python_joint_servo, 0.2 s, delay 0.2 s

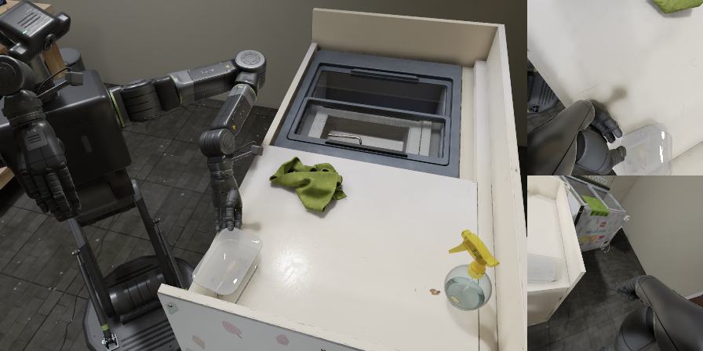R joints 138 19 -87 101 -80 94 -98, 369 2 323, 0 0 -100, 100 0 0, 96, tips 15 -12 123, 21 106 124, 4 106 125, -13 107 122, -28 104 102. L joints 117 94 -125 139 58 -50 -156, 401 304 44, 87 -43 -23, 14 -23 96, 12, tips 15 -33 124, 21 -60 125, 4 -60 125, -12 -62 122, -28 -64 109. Torso joints 321. Camera 1079 104 919, -65 28 -70, 45 89 -5
right.servo_j([2.407, 0.330, -1.519, 1.759, -1.393, 1.645, -1.702])
right.gripper.move(0.096)
right.move_thumb(0.015, -0.012, 0.123)
right.move_index(0.021, 0.106, 0.124)
right.move_middle(0.004, 0.106, 0.125)
right.move_ring(-0.013, 0.107, 0.122)
right.move_little(-0.028, 0.104, 0.102)
left.servo_j([2.033, 1.645, -2.183, 2.430, 1.016, -0.879, -2.720])
left.gripper.move(0.012)
left.move_thumb(0.015, -0.033, 0.124)
left.move_index(0.021, -0.060, 0.125)
left.move_middle(0.004, -0.060, 0.125)
left.move_ring(-0.012, -0.062, 0.122)
left.move_little(-0.028, -0.064, 0.109)
torso.move(0.321)

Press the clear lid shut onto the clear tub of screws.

right.servo_j([2.407, 0.331, -1.519, 1.760, -1.394, 1.644, -1.703])
left.servo_j([2.045, 1.721, -2.087, 2.426, 1.239, -0.987, -2.867])
left.gripper.move(0.013)
left.move_middle(0.004, -0.062, 0.125)
